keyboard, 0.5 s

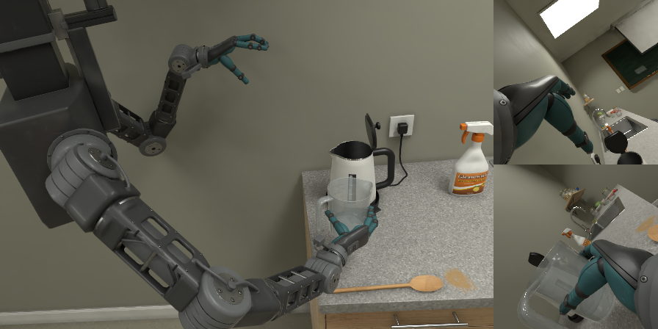R 190 730 809, 1 -2 100, 100 0 -1, 96, tips 15 -8 124, 20 110 122, 3 109 125, -14 106 122. L -26 367 1080, 81 57 -11, -57 82 8, 96, tips 15 12 123, 21 -106 124, 4 -106 125, -13 -107 122. Base. Camera 890, -7 55 83, 99 13 0

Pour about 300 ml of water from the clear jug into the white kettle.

R> d26 f57 s15 e1 l2 x8
